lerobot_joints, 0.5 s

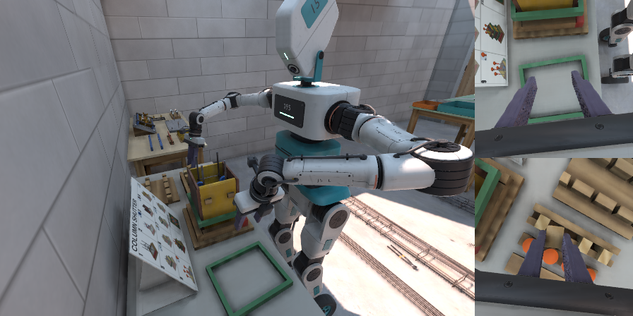R joints 68 67 -78 101 77 -69 12, 501 -348 893, 24 10 -97, 38 -93 0, 27. L joints 97 70 -105 111 108 -64 -48, 426 239 962, 5 -42 -91, -99 -12 -1, 60. Torso joints 402. Base. Camera 632 719 1439, -32 -84 -44, -93 37 -3
{"right_j1.pos": 68.3, "right_j2.pos": 67.5, "right_j3.pos": -78.0, "right_j4.pos": 101.1, "right_j5.pos": 77.2, "right_j6.pos": -68.8, "right_j7.pos": 12.0, "right_grip.pos": 21, "left_j1.pos": 97.5, "left_j2.pos": 70.0, "left_j3.pos": -104.5, "left_j4.pos": 111.0, "left_j5.pos": 108.0, "left_j6.pos": -64.1, "left_j7.pos": -48.1, "left_grip.pos": 47, "t1.pos": 402.0, "forward.pos": 0.0, "left.pos": 0.0, "turn_left.pos": 0.0}

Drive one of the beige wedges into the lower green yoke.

{"right_j1.pos": 72.4, "right_j2.pos": 63.5, "right_j3.pos": -78.8, "right_j4.pos": 103.6, "right_j5.pos": 87.0, "right_j6.pos": -73.3, "right_j7.pos": -22.6, "right_grip.pos": 0, "left_j1.pos": 97.5, "left_j2.pos": 70.0, "left_j3.pos": -104.5, "left_j4.pos": 111.1, "left_j5.pos": 107.9, "left_j6.pos": -64.1, "left_j7.pos": -48.0, "left_grip.pos": 47, "t1.pos": 402.0, "forward.pos": 0.0, "left.pos": 0.0, "turn_left.pos": 0.0}
